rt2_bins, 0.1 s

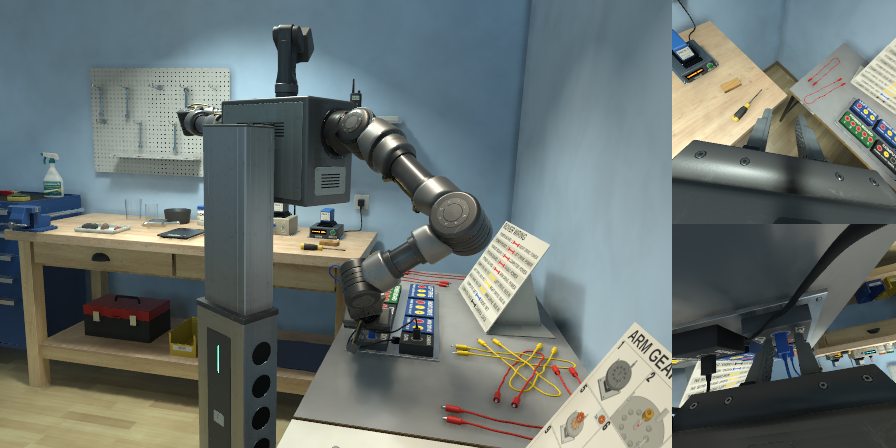R 66 -314 48, 66 38 -64, -50 87 0, 30. L 474 365 426, 64 -29 -71, -42 -91 0, 32. Base. Camera -856 -1001 513, 74 65 -16, 67 -74 3

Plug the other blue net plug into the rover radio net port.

0 127 127 130 128 128 128 186 128 128 128 128 128 128 180 128 128 128
